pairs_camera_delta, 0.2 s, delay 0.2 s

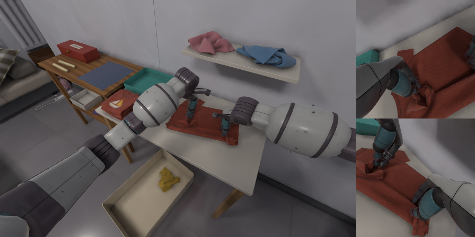R 236 62 763, -2 75 66, 21 -65 73, 14, tips 21 41 153, 30 75 155, 6 75 155. L 67 -17 831, -10 87 48, -28 44 -85, 0, tips 17 -51 153, 30 -60 153, 6 -66 154. Base. Head 12 48. Camera 1382, 0 -67 -74

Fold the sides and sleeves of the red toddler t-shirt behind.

R: position x=+17 y=+3 z=-2 grip=+1 thumb thumb_x=+0 thumb_y=+0 thumb_z=+0 index index_x=+0 index_y=+0 index_z=+0 middle middle_x=-1 middle_y=+0 middle_z=-1 | L: position x=+0 y=+0 z=+0 grip=+1 thumb thumb_x=+5 thumb_y=-17 thumb_z=-6 index index_x=-1 index_y=+6 index_z=-2 middle middle_x=+0 middle_y=+5 middle_z=-3 | base forward=+0 left=+0 turn_left=+0.0 | head pan=+0.0 tilt=+0.1
